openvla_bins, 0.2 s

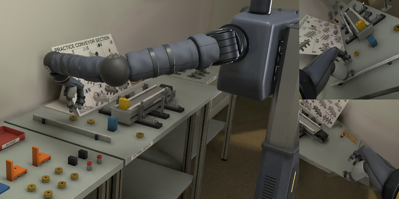R 331 -224 2083, -7 94 33, -88 -22 42, 22, tips 15 21 124, 15 73 125, 7 44 74, -10 40 66, -21 39 60. L -280 29 1632, -7 94 33, -41 28 -87, 26, tips 15 -26 125, 24 -67 125, 6 -67 125, -10 -41 66, -22 -39 59. Base. Camera 684, 7 -94 -33

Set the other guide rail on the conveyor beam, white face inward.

128 128 128 128 128 128 59 128 128 128 128 128 128 128 128 128 128 128 128 128 128 128 120 147 125 129 137 131 70 128 128 128 128 128 128 128 128 128 128 128 128 128 128 128 128 128 128
